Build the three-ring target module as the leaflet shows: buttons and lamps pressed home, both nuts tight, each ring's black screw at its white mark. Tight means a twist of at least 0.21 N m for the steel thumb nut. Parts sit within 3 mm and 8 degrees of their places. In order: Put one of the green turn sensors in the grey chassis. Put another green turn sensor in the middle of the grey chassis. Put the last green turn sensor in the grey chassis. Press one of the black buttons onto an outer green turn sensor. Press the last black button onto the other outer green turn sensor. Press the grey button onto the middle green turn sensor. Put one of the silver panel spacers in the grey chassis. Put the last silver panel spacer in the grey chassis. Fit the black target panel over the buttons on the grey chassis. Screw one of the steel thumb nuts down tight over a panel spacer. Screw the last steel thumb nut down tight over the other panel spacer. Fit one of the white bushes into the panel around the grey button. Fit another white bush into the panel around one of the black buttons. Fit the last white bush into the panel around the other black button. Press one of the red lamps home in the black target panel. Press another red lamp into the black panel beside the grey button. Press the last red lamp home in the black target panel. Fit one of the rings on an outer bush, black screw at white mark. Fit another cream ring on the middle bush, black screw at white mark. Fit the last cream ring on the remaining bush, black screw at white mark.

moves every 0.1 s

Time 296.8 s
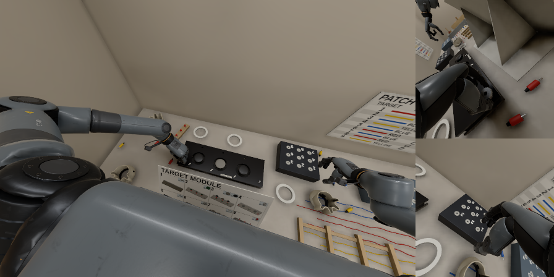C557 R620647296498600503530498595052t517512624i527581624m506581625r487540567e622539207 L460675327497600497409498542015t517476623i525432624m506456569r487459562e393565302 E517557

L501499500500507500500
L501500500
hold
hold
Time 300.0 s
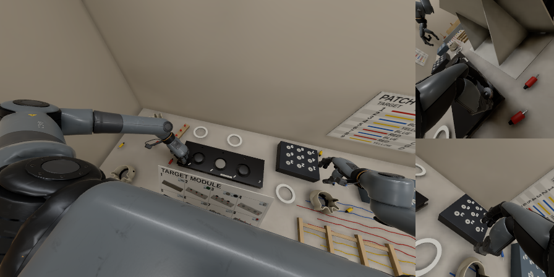C557 R620647296498600503530498595052t517512624i527581624m506581625r487540567e622539207 L460675326497600498414499550014t517475623i525433625m506456571r487460563e393567301 E517557

Lm500500497
Li500503499r500499498
hold
hold
L500500500
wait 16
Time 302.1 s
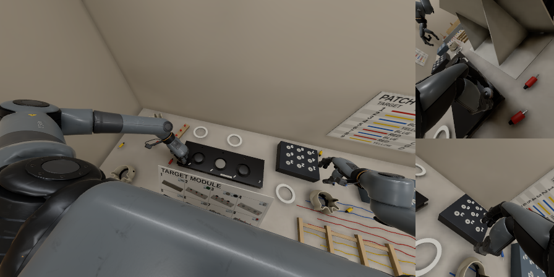C557 R620647296498600503530498595052t517512624i527581624m506581625r487540567e622539207 L460674327497600498414498550015t517476624i525432625m506456569r487459560e393567301 E517557

L500500500500502500500
L500500500500508500500
L500500500500513500500
L500500500500515500500
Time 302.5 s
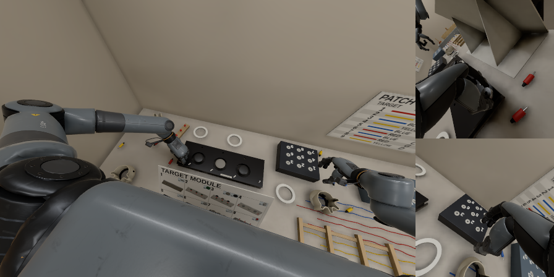C557 R620647296498600503530498595052t517512624i527581624m506581625r487540567e622539207 L460674327497600498418498557015t517475624i525432625m506456569r487459560e394569302 E517557

L500500500500515500500
L500500500500515500500
L500500500499515500500
L500500500499515500500
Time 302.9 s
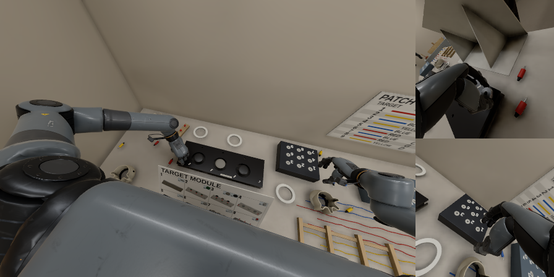C557 R620647296498600503530498595052t517512624i527581624m506581625r487540567e622539207 L460674327497600499435499576015t517475624i525432625m506456569r487459560e397571305 E517557

L500500500500515500500
L500500500500515500500
L500500500500515500500t499497499r500500501
L500500500500515501500
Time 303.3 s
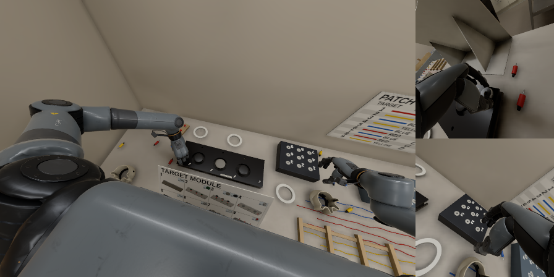C557 R620647296498600503530498595052t517512624i527581624m506581625r487540567e622539207 L460674327497600499455499589015t517475624i525432625m506456569r487459560e401573307 E517557

L500500500500515501500
L500500500500515500500
L500500500500515500500
L500500500500515500500
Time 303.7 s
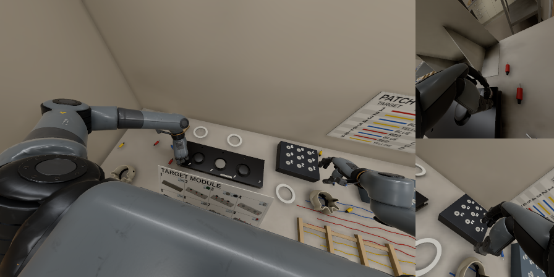C557 R620647296498600503530498595052t517512624i527581624m506581625r487540567e622539207 L460675327497600500476499597015t516475623i525432625m506456569r487459561e404574310 E517557

L500500500500515500500
L500500500500515500500
L500500500500513500500
L500500501500508501500
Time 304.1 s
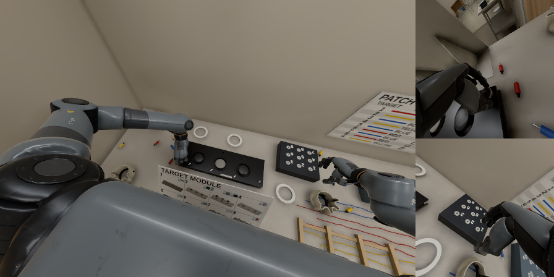C557 R620647296498600503530498595052t517512624i527581624m506581625r487540567e622539207 L461675327497600501498499600015t516475623i525432625m506456569r487459561e407575311 E517557

hold
L500500500500500500500
hold
L499500500500504500500
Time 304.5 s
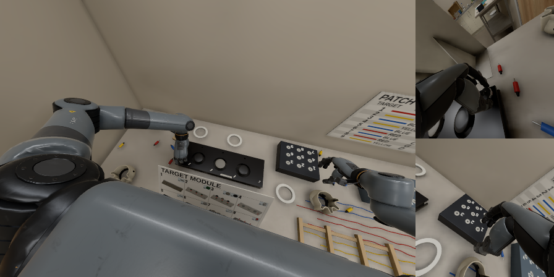C557 R620647296498600503530498595052t517512624i527581624m506581625r487540567e622539207 L461675327496600501501499600014t516475623i525431625m506456569r487459561e408575312 E517557

L499500500500517500500
L500500500500529500500
L501500500499533500500
L501500500500533500500t501497499i500505499
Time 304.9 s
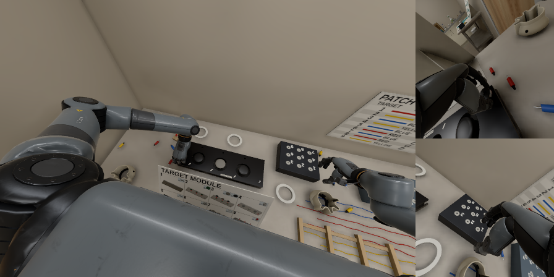C557 R620647296498600503530498595052t517512624i527581624m506581625r487540567e622539207 L461675327497600501536500593014t517474623i525432625m506456569r487459561e412576314 E517557

L501500500500534500500t501496499i500506499r500500499
L501500500500534500500m500500499
L501499500500534500500t500495499i499507498m500499498r500500498
L500500499500533500500t500494499i499508498m500500497r500499498
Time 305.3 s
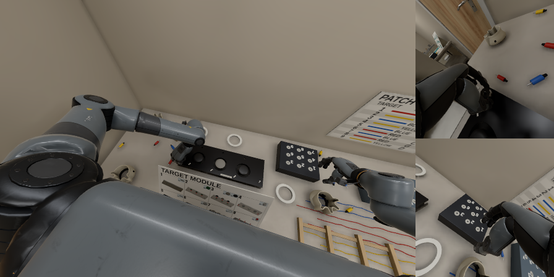C557 R620647296498600503530498595052t517512624i527581624m506581625r487540567e622539207 L461675327498600502577500563013t517474623i525433625m506456568r487459560e416577316 E517557

L500500500500533500500m500500497r500499497
L500500500500533500500m500500497
L500500500500533500500t501496499i500505499
L500499500500530500500i500504499m500499500
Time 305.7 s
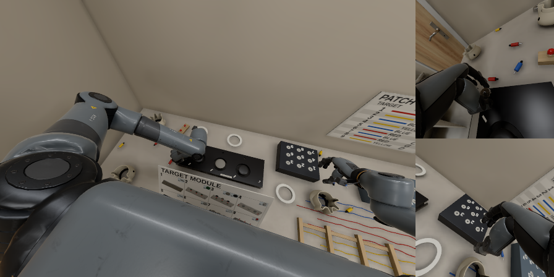C557 R620647296498600503530498595052t517512624i527581624m506581625r487540567e622539207 L461675326500600502598500517013t517474623i525433624m506456564r486458557e418575317 E517557

L500500500500522500500m500500502r500500501
L500500500500515500500t500497500i500503500m500500503r500501502
L500500500500513500500r500501503
L500500500500512500500m500500502
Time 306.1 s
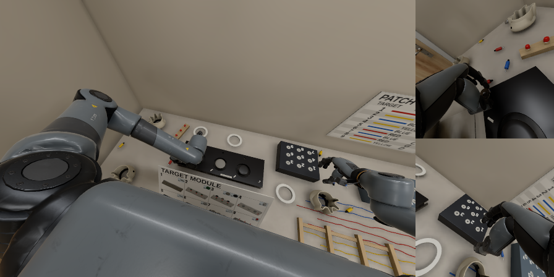C557 R620647296498600503530498595052t517512624i527581624m506581625r487540567e622539207 L461675326500600502599500489014t517475623i525433625m506456567r487458559e417574318 E517557

L500500499500512500500i500503499
L500500499500512500500
L500500500500512500500
L499500500500511500500
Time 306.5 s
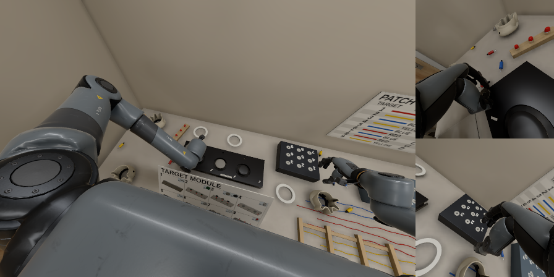C557 R620647296498600503530498595052t517512624i527581624m506581625r487540567e622539207 L461675326501600502596500471014t517475624i525433625m506456568r487459560e423566322 E517557

L499500499500506500500
L499500499500502500500
Lt499497499m500500501r500500501
Lt499496499i500504499
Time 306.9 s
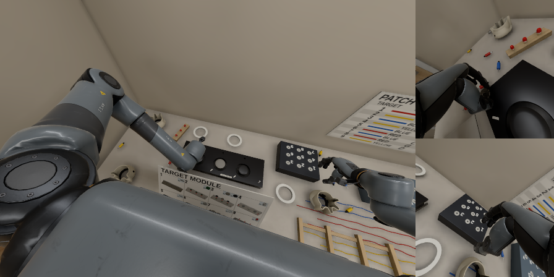C557 R620647296498600503530498595052t517512624i527581624m506581625r487540567e622539207 L461675326501600502594500465014t518475624i525433624m506456568r487459560e425564323 E517557

L500500500i500503499m500501500r500500499
Lt500499500i500501500m500500499r500500499
Lt500501500i500499500
Lt500502500i500498500
Lt500502500i500498500
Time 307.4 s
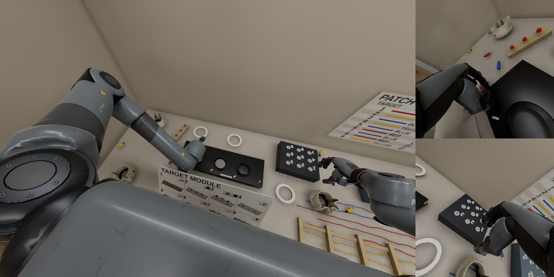C557 R620647296498600503530498595052t517512624i527581624m506581625r487540567e622539207 L461675326501600502594500465015t518475624i525433624m506456568r487459560e425564324 E517557

Lt500503500i500497500
Lt500504500i500496500
Lm500500501r500500501
Lm500500504r500501504
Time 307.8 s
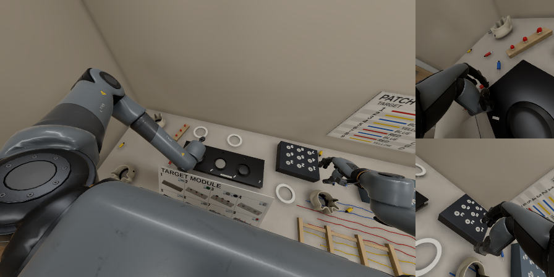C557 R620647296498600503530498595052t517512624i527581624m506581625r487540567e622539207 L461675326501600502594500465021t518480624i526429624m506456568r487459560e425564324 E517557

Li500499500m500500505r500501505
Lt499501500i500499500m500500505r500501505
Lm500500504
hold
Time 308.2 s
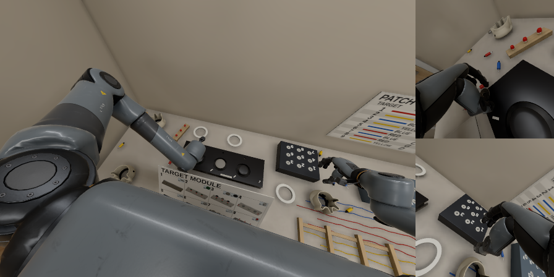C557 R620647296498600503530498595052t517512624i527581624m506581625r487540567e622539207 L461675326501600502594500465023t517481623i526427624m506456574r487460566e425564324 E517557

hold
hold
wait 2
L500500500500493500500
L500500500500481500500
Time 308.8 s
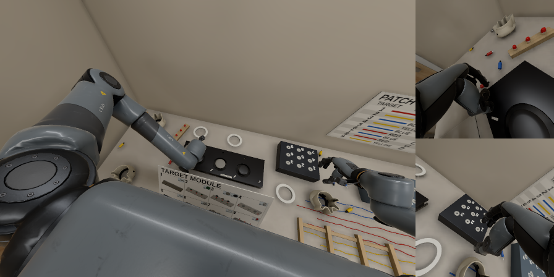C557 R620647296498600503530498595052t517512624i527581624m506581625r487540567e622539207 L461675326501600502596500473023t517481624i526427624m506456575r487460566e425564324 E517557

L500500499500473500500
L500500499500470500500
L501500500500469500500
L500500500500470500500
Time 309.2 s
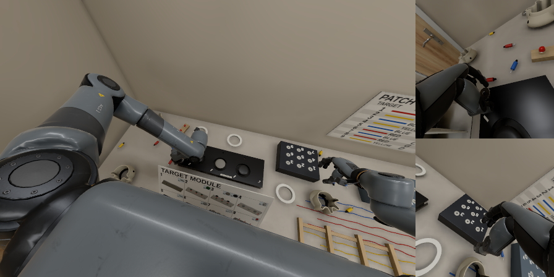C557 R620647296498600503530498595052t517512624i527581624m506581625r487540567e622539207 L461675326500600503599500513023t517481624i526427624m506456575r487460566e425566323 E517557

L500500500500470500500
L500499500500470500500
L500499500500470501500
L500500501500470500500
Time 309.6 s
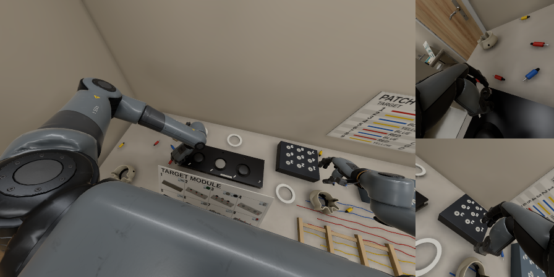C557 R620647296498600503530498595052t517512624i527581624m506581625r487540567e622539207 L461674327498600503582500557023t517481624i526427624m506456575r487460566e423568322 E517557

L500501501500470500500
L499500501500471500500
L499500500500471500500
L500500500500470500500
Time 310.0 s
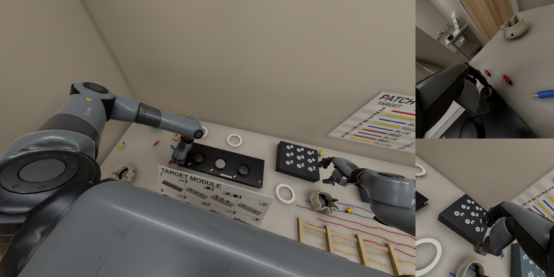C557 R620647296498600503530498595052t517512624i527581624m506581625r487540567e622539207 L461675327497600502543500590023t517481623i526427624m506456575r487460566e418570319 E517557

L500500499500470500500
L500499500501470500500
L499500500501470500500
L499500500500470499500
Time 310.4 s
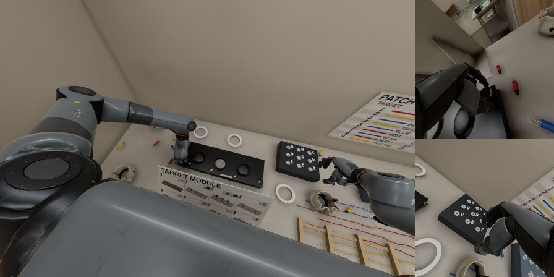C557 R620647296498600503530498595052t517512624i527581624m506581625r487540567e622539207 L461675327495600501498499600023t517481624i526427624m506456575r487460566e412570316 E517557

L500500500500470499500
L500500500500470500500
L500500499500471500500
L500500499501470499500
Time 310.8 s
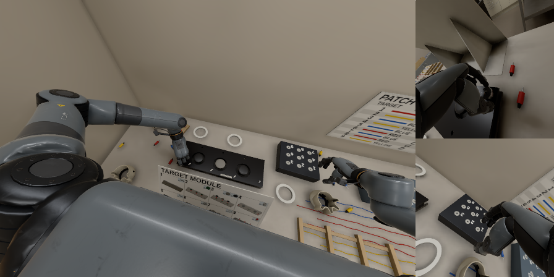C557 R620647296498600503530498595052t517512624i527581624m506581625r487540567e622539207 L461675327495600499459499591023t517481623i526427624m506456575r487460566e404569311 E517557

L500500500501470499500
L499500500500470500500
L499500500500470500500
L500500500501470499500
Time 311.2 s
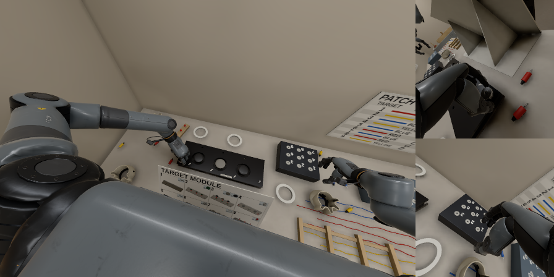C557 R620647296498600503530498595052t517512624i527581624m506581625r487540567e622539207 L460675327496600498422498563023t517481623i526427624m506456575r487460566e397566306 E517557

L500500499501470499500
L500499499500477500500
L500499499500490500500
hold
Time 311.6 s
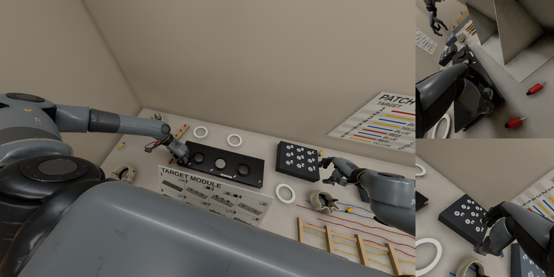C557 R620647296498600503530498595052t517512624i527581624m506581625r487540567e622539207 L460674327497600497406498535023t517481623i526427624m506456575r487460566e392563302 E517557

hold
hold
hold
L500500500
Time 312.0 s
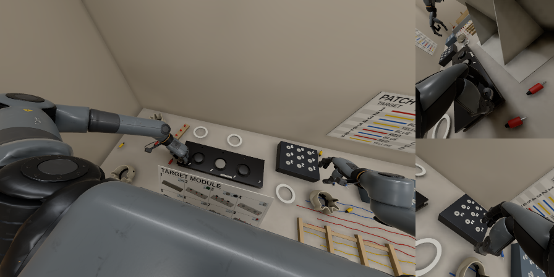C557 R620647296498600503530498595052t517512624i527581624m506581625r487540567e622539207 L460675326497600497406498535023t517481624i526427624m506456575r487460566e392563302 E517557

hold
hold
L501500500t500497500i500501500
Lt500495500i499504500
Lt500495500
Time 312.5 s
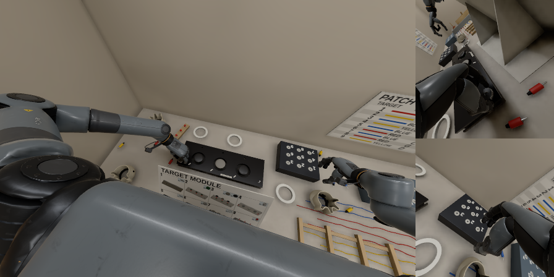C557 R620647296498600503530498595052t517512624i527581624m506581625r487540567e622539207 L460675326497600497406498535019t517478624i526429624m506456575r487460566e392564302 E517557

Lt500495500
Lt500501500i499503500
L500500500500499500500i499503501
Li500503501
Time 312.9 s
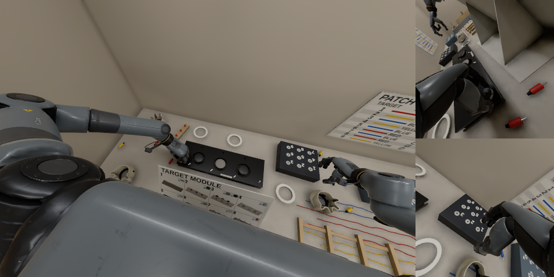C557 R620647296498600503530498595052t517512624i527581624m506581625r487540567e622539207 L460675327497600497406498535018t516478624i525432625m506456575r487460566e392564302 E517557

Li499505500
Lt501497500i500503499
Lt501492499i500506498m500500498r500500499
Li500506498m500500497r500500497
Lt501492499i500507498
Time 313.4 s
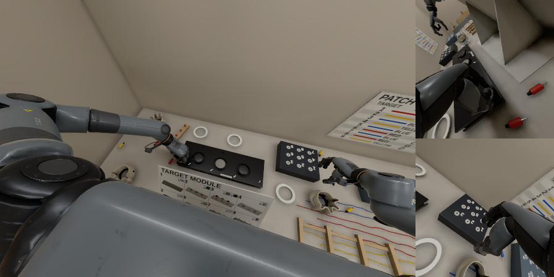C557 R620647296498600503530498595052t517512624i527581624m506581625r487540567e622539207 L460675327497600497406498534015t517477624i525434625m506456572r487460564e392564302 E517557

Lt501495499i500505499m500500497r500500497
Lm500500497r500500497
Lm500500497r500499498
hold
hold
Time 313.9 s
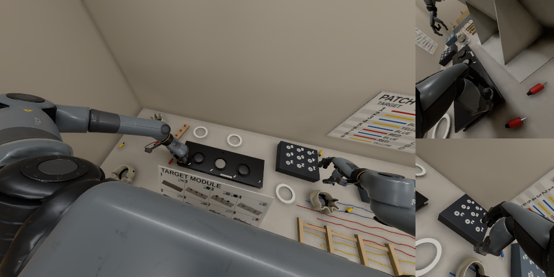C557 R620647296498600503530498595052t517512624i527581624m506581625r487540567e622539207 L460675327497600497406498535015t517477623i525434625m506456569r487459561e392564302 E517557

hold
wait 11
L500500500500508500500
L500500500500521500500
L500500500500530500500
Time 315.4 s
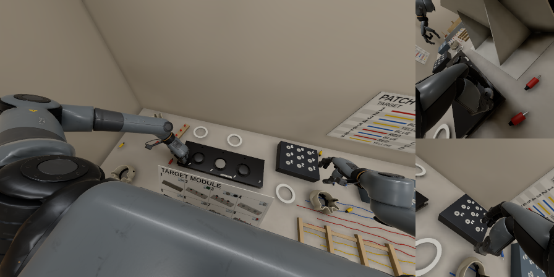C557 R620647296498600503530498595052t517512624i527581624m506581625r487540567e622539207 L461675327497600498415498553015t517477623i525434625m506456569r487459561e394565303 E517557

L500500500499533500500
L500500500499535500500
L499500500500537500500
L499500500500538500500t500495499i500507498m500500499r500500499
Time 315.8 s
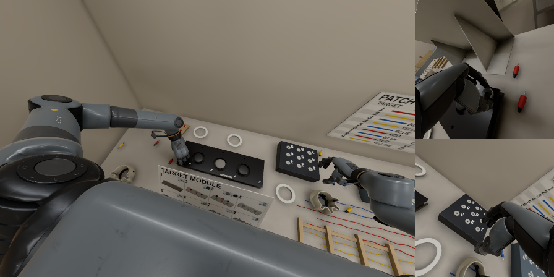C557 R620647296498600503530498595052t517512624i527581624m506581625r487540567e622539207 L461675326497600499456499590015t517476623i525433625m506456569r487459561e401570308 E517557

L499500500500539501500t500494499
L499500501500539501500t500493499i499509498m500500498r500499498
L500500500500539501500m500500497r500499498
L500500500500539501500r500499498
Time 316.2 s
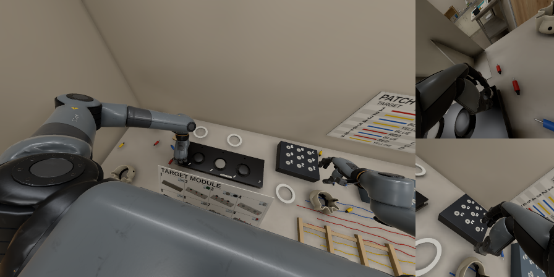C557 R620647296498600503530498595052t517512624i527581624m506581625r487540567e622539207 L461675326497600501514500599014t516475623i525433625m506456566r487458559e410574314 E517557

L499500500500539500500i499510497m500500498r500499498
L500500500500539500500m500499498r500499498
L500500500500539500500t502495499i499508498
L500500500500538500500t502495499i499507498m500499500
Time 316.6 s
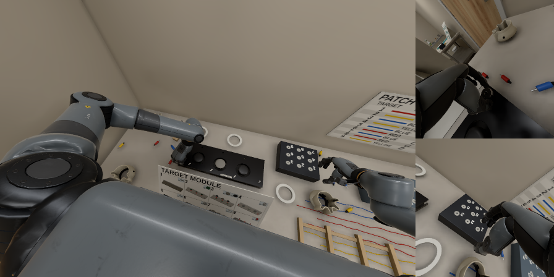C557 R620647296498600503530498595052t517512624i527581624m506581625r487540567e622539207 L461675326498600502568500574015t516475623i525433625m506455564r486457557e416575317 E517557

L499500500500539500500i499508498m500501501r500501501
L499500500500539500500
L500500500500539500500t501497500i499506499m500501502r500501502
L500501500500537500500m500500502r500501502
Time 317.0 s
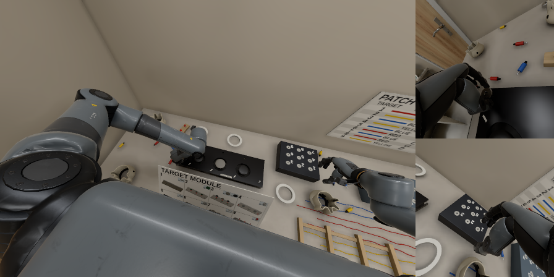C557 R620647296498600503530498595052t517512624i527581624m506581625r487540567e622539207 L461675326500600502597500523015t516476624i525433625m506456565r487458558e418574318 E517557

L500501500500530500500m500500503
L500500500501521500500r500500502
L500500500501517500500t501495499i499507498r500500501
L500501500500516500500i499508498
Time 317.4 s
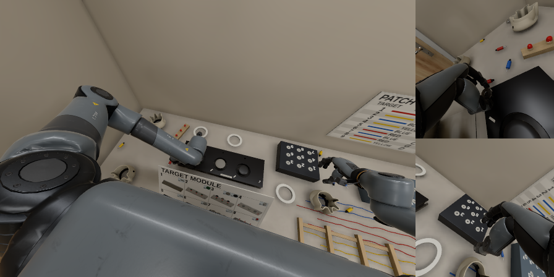C557 R620647296498600503530498595052t517512624i527581624m506581625r487540567e622539207 L461675325500600503600500493015t516476624i525433625m506456568r487458560e419572319 E517557

L500501500500516500500m500500499r500500499
L500500500500516500500i499506498
L500500501500516500500i499507498
L500500501500510500500t501496499i499505498
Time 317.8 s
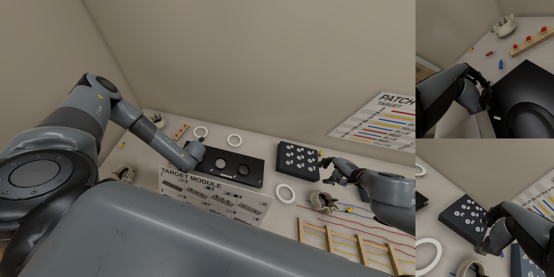C557 R620647296498600503530498595052t517512624i527581624m506581625r487540567e622539207 L461675325501600502594500466015t516476624i525434625m506456567r487458559e423566322 E517557

Lm500500501r500500501
L500500500i499506498
L500500500500500500500t501495499i499507498
Lt501494499i499508498m500500499r500500499
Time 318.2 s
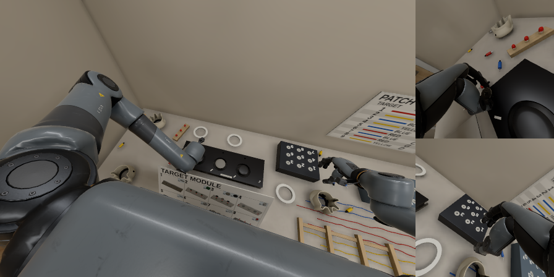C557 R620647296498600503530498595052t517512624i527581624m506581625r487540567e622539207 L460675325501600502594500465015t517476623i525434625m506456568r487458560e424565323 E517557

Lt501496499i499505499r500500499
Lt501499500i500502500m500500499
Lt500501500i500499500m500500501r500500501
Lt500502500i500499500
Lt500502500i500498500
Lt500503500i500498500
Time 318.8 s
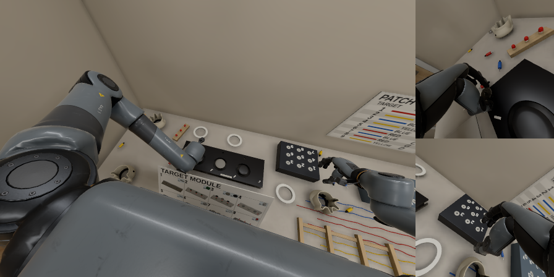C557 R620647296498600503530498595052t517512624i527581624m506581625r487540567e622539207 L460675325501600502594500465018t516478623i525432625m506456568r487458560e424565323 E517557

Lt500503500i500497500
Lt500502500i500496500m500500503r500501503
Lm500500505r500501504
Lm500500505r500501505
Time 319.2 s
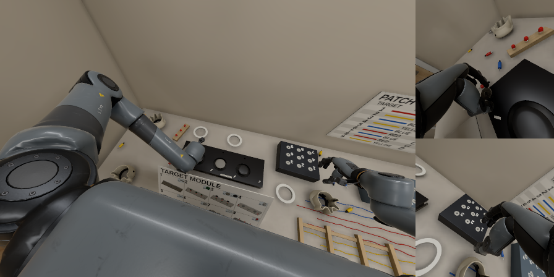C557 R620647296498600503530498595052t517512624i527581624m506581625r487540567e622539207 L460675325501600502594500465022t516480623i526428625m506456571r487459563e424565323 E517557

Lm500500504
Lr500500502
Lr500500501
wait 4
L500500500500494500500
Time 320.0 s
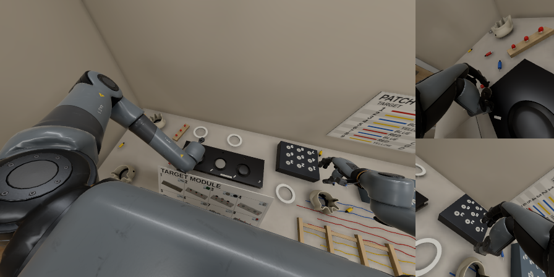C557 R620647296498600503530498595052t517512624i527581624m506581625r487540567e622539207 L460675325501600502594500465023t516481623i526427625m506456574r487460566e424565323 E517557

L500500500500482500500
L500500501500473500500
L501500501500470500500
L501500500500470500500
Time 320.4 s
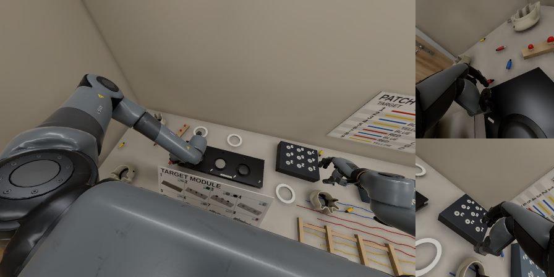C557 R620647296498600503530498595052t517512624i527581624m506581625r487540567e622539207 L461675326500600503600500500023t516481623i526427625m506456574r487460566e424567322 E517557

L500500500500470500500
L500500501500470500500
L500500501500470500500
L500500500500470500500
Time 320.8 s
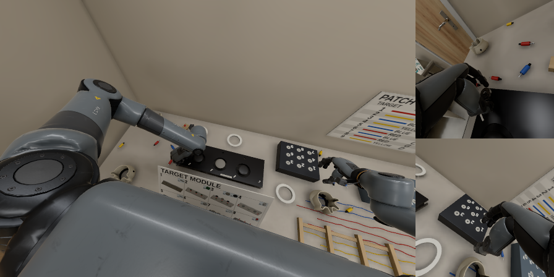C557 R620647296498600503530498595052t517512624i527581624m506581625r487540567e622539207 L461675326498600503589500545023t516481623i526427625m506456574r487460566e422569321 E517557

L500500501500470500500
L500500500500470500500
L500500500500470500500
L499500500500470500500
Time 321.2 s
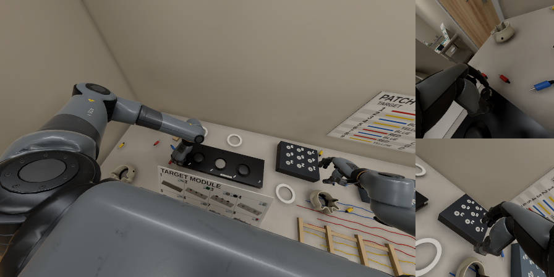C557 R620647296498600503530498595052t517512624i527581624m506581625r487540567e622539207 L461675326497600502559500581023t516481623i526427625m506456574r487460566e418571319 E517557

L500499501500470500500
L500500500500470500500
L500500500500470500500
L499500500500470500500
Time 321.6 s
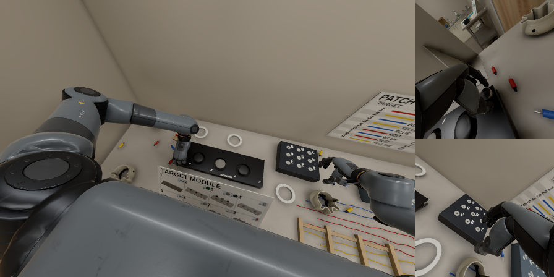C557 R620647296498600503530498595052t517512624i527581624m506581625r487540567e622539207 L460675327496600501516500599023t516481623i526427625m506456574r487460566e413571316 E517557

L499500500500471499500
L499500500500471499500
L500500500500470500500
L500500500501469500500
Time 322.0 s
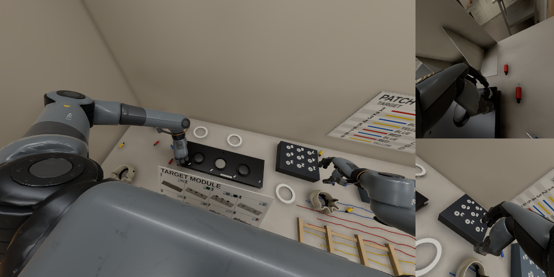C557 R620647296498600503530498595052t517512624i527581624m506581625r487540567e622539207 L460675327496600499471499596023t516481623i526427625m506456574r487460566e406570312 E517557

L500500499501470500500
L500500499500470500500
L500500499500470499500
L500500500501470499500
